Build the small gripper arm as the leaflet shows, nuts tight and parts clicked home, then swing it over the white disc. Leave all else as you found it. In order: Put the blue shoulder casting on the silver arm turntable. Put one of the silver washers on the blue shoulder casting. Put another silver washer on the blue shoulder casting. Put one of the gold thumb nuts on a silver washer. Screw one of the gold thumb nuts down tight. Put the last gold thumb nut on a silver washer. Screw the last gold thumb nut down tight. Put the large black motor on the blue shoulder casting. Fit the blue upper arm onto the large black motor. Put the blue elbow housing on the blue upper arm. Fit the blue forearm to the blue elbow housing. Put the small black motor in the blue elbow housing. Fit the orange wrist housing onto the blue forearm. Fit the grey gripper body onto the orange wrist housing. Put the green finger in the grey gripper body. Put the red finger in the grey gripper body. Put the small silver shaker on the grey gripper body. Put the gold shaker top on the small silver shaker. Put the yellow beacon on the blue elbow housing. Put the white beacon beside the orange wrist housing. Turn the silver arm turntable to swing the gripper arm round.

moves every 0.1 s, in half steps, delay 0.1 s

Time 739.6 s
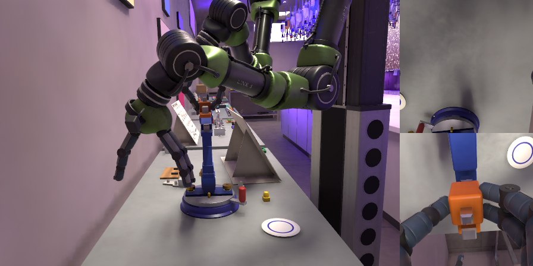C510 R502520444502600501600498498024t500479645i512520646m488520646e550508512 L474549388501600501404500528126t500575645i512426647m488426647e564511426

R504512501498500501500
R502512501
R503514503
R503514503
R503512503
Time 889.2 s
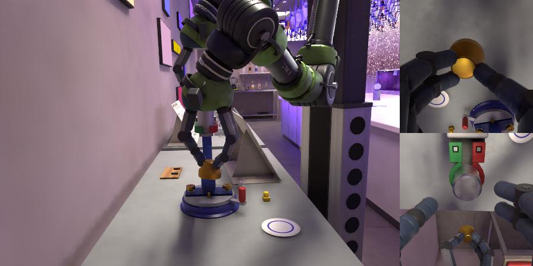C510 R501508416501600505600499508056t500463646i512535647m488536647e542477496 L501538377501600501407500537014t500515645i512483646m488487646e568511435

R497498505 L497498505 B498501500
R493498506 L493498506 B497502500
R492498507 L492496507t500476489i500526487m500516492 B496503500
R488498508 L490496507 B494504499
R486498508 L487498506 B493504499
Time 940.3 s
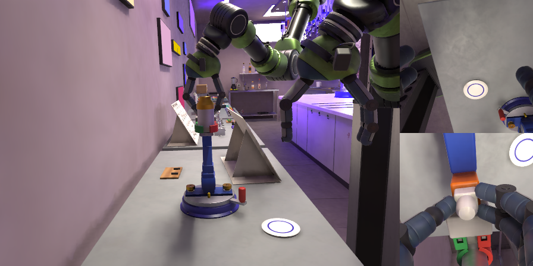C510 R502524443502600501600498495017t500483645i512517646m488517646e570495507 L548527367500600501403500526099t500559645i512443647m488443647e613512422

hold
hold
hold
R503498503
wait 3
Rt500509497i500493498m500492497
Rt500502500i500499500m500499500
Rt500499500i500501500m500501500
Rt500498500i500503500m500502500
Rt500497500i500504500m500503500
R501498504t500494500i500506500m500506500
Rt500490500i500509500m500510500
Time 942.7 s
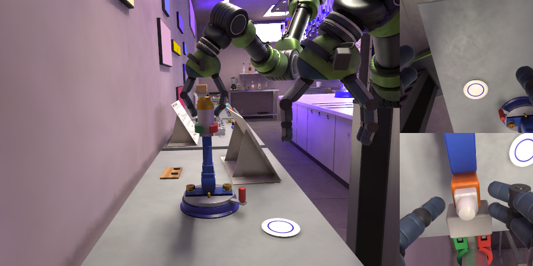C510 R502524443502600501600498495042t500470645i512529646m488529647e570495507 L548527367500600501403500526099t500559645i512443647m488443647e613512422

R502470501
R502454501
R502446501
R506440507500502500500
R512436513501506502500
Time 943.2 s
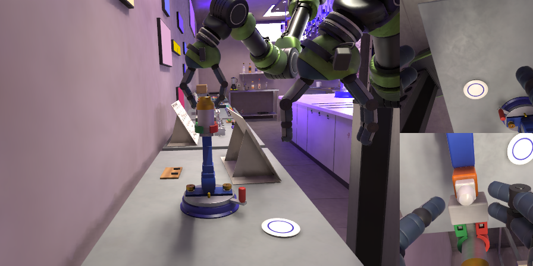C510 R502515443501600501600499495042t500470645i512529646m488529647e569493506 L548527367500600501403500526099t500559645i512443647m488443647e613512422

R533438528501514504500
R556446541502522506500
R575480548500530506500
R585516545499532504500
R584554535501532502500
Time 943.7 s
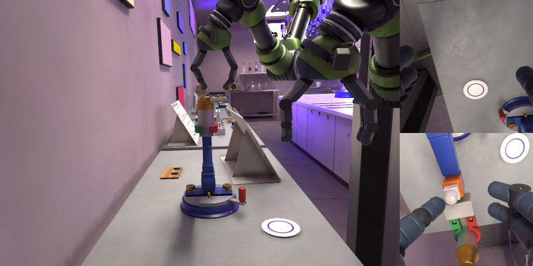C510 R511507449498600500598502482042t500470645i512529646m488529647e572495506 L548527367500600501403500526099t500559645i512443647m488443647e613512422

R579574526500530500500
R567588522499528498500
R558596520499526498500
R552602520499526498500
R548606519500526500500
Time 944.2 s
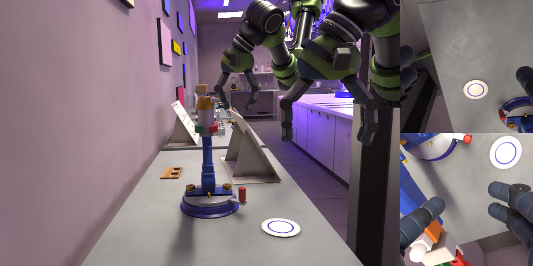C510 R526526454498600500592502460042t500470645i512529646m488529647e585506516 L548527367500600501403500526099t500559645i512443647m488443647e613512422

R540610521500526500500
R534612521502526499500
R523612522501526498500
R512610526501528498500
R500610527499530498500
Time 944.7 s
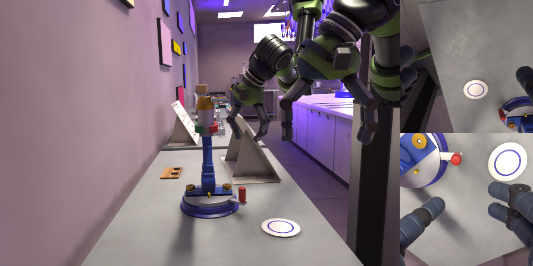C510 R532546457499600501584502446042t500470645i512529646m488529647e589510521 L548527367500600501403500526099t500559645i512443647m488443647e613512422

R492608528499532498500
R487602521499524498500
R486594515499516498500
R486578508
R489562505
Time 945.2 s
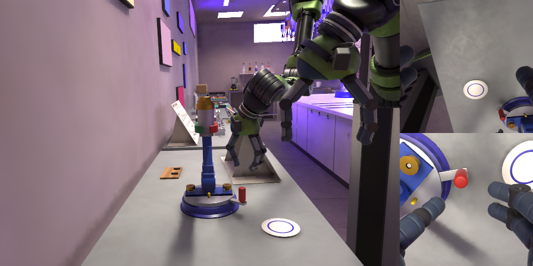C510 R530568461501600502573500432042t500470645i512529646m488529647e589510523 L548527367500600501403500526099t500559645i512443647m488443647e613512422

R494538502
hold
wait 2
R501498504
hold
hold
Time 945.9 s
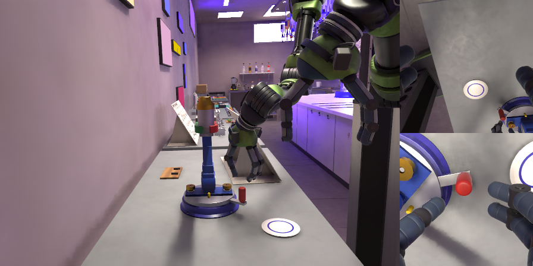C510 R529574461501600501573500431042t500470645i512529646m488529647e588510522 L548527367500600501403500526099t500559645i512443647m488443647e613512422

R501502502
R501506502
R501512502
R501514502
R501514502
R499514504
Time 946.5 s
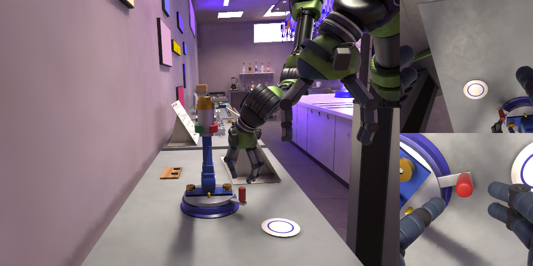C510 R529576461501600501573500431042t500470645i512529646m488529647e587509522 L548527367500600501403500526099t500559645i512443647m488443647e613512422

R499514504
R499514504
R501514504
R499514502
R499512502
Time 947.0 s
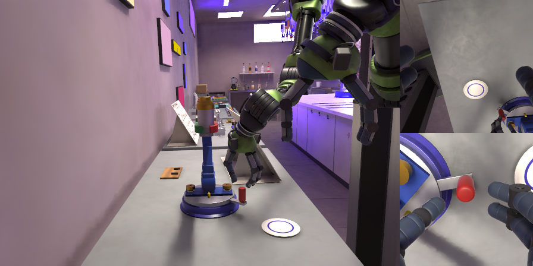C510 R528580462501600501573500431042t500470645i512529646m488529647e587509521 L548527367500600501403500526099t500559645i512443647m488443647e613512422

R499512502
R501514504
R501514504
R501514504
R501514502
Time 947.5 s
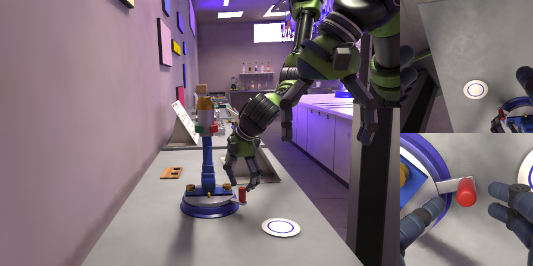C510 R528583462501600501573500431042t500470645i512529646m488529647e586509521 L548527367500600501403500526099t500559645i512443647m488443647e613512422

R501514502
R501514502
R501512502
R501512502
R501512502
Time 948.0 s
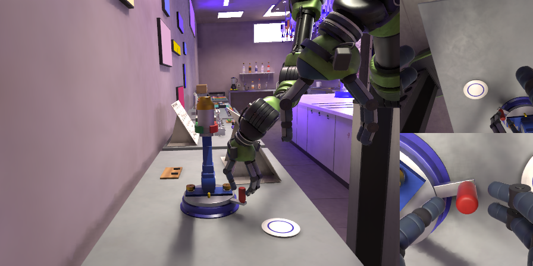C510 R528586462501600501573500431042t500470645i512529646m488529647e586508520 L548527367500600501403500526099t500559645i512443647m488443647e613512422

R501512504
R501512502
hold
R501504502
hold
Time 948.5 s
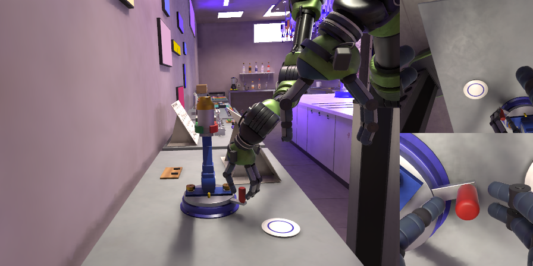C510 R528588462501600501573500431042t500470645i512529646m488529647e585508519 L548527367500600501403500526099t500559645i512443647m488443647e613512422

hold
Rt500505500i500495500m500495500
hold
Rm500495500
Rt500504500i500495500m500495500
Rt500504500i500495500m500495500
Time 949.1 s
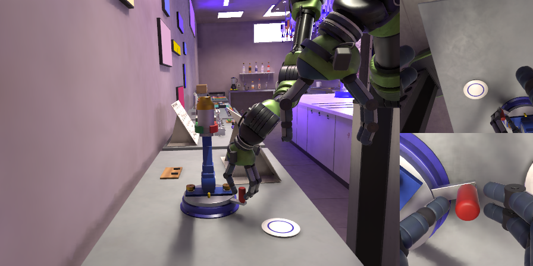C510 R527588462501600501573500431033t500475645i512525646m488524647e585508519 L548527367500600501403500526099t500559645i512443647m488443647e613512422

Rt500504500m500495500
Rt500504500i500495500m500495500
Rt500504500i500495500m500495500
Rt500504500m500495500
Rt500504500i500495500m500495500
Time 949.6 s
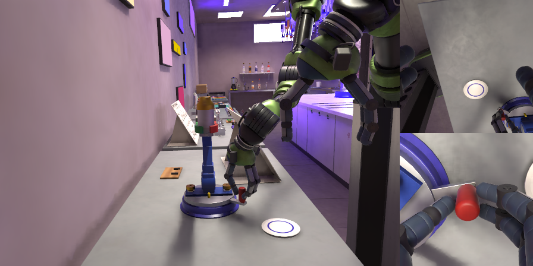C510 R527588462501600501573500431019t500481645i512517646m488517647e585508519 L548527367500600501403500526099t500559645i512443647m488443647e613512422

Rt500504500i500495500m500495500
Rt500499500i500499500m500495500
Rt500502499i500498499m500498499
Rt500510496i500493497m500494497
Rt500517493i500488495m500489495
Rt500514494i500490496m500491496
Rt500512495
Ri500490496
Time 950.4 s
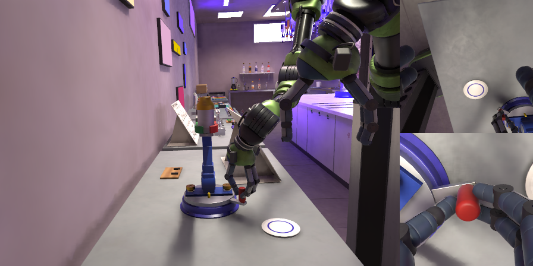C510 R527589462501600501573500431012t500484644i512515646m488512646e585508519 L548527367500600501403500526099t500559645i512443647m488443647e613512422

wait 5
R503496503500498500500
R504496505500496500500
R507496508500492500500
R510496514500488500500
R511496516500486500500t500513495i500489496m500491496
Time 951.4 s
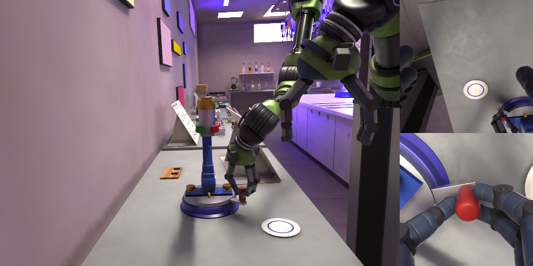C510 R528589462501600501575500434012t500484644i512515646m488512646e586509521 L548527367500600501403500526099t500559645i512443647m488443647e613512422

R512496517500486500500t500514494i500488495m500489495
R512494517498486501500t500516493i500486495m500488495
R511494516498486501500
R509494516500486500500
R509496516500486500500t500517492i500486494m500488495
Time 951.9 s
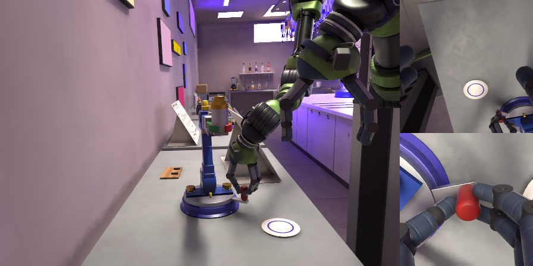C510 R530588465501600501581500442012t500484644i512514646m488511646e590511526 L548527367500600501403500526099t500559645i512443647m488443647e613512422

R509496516500486500500
R509498516501486502500i500485494
R509498516501486502500t500517493
R510496518500486500500
R508496519498486501500
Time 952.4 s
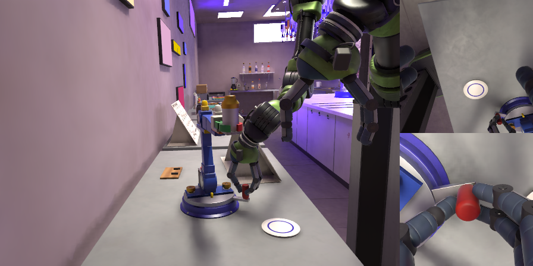C510 R531589468501600502587500450011t500485644i512514646m488511646e592513530 L548527367500600501403500526099t500559645i512443647m488443647e613512422

R507496517500486500500
R507496517500486500500
R507496515500486500500
R507496517500486500500
R507496517498486501500
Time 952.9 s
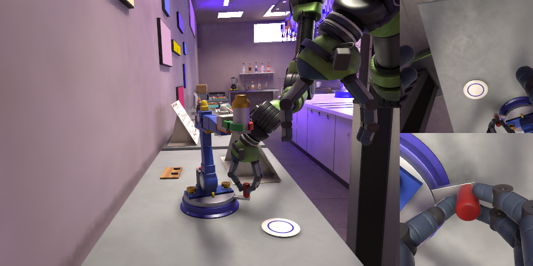C510 R532589471501600502591500459011t500485645i512514646m488511646e595515534 L548527367500600501403500526099t500559645i512443647m488443647e613512422

R507496517498486501500
R508498519501486502500
R508498519501486502500
R507496517500486500500
R508498519500486500500
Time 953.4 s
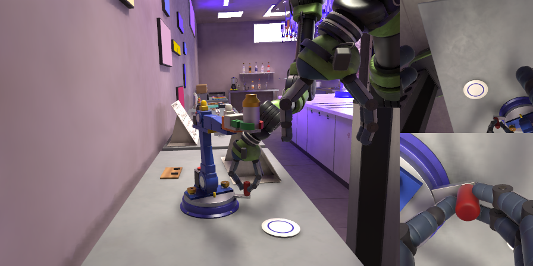C510 R533589474500600502595500468011t500484645i512514646m488511646e598516539 L548527367500600501403500526099t500559645i512443647m488443647e613512422

R505498517500486500500
R506498519500486500500
R506498519500486500500
R506496519500486500500
R503496518500486500500
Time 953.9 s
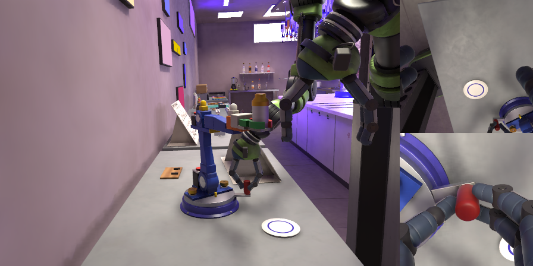C510 R534589477500600502597500477011t500484645i512514646m488511646e599517542 L548527367500600501403500526099t500559645i512443647m488443647e613512422

R503498518498486501500
R504496520500486500500
R503496518500486500500
R504498520500486500500
R503498518498486501500
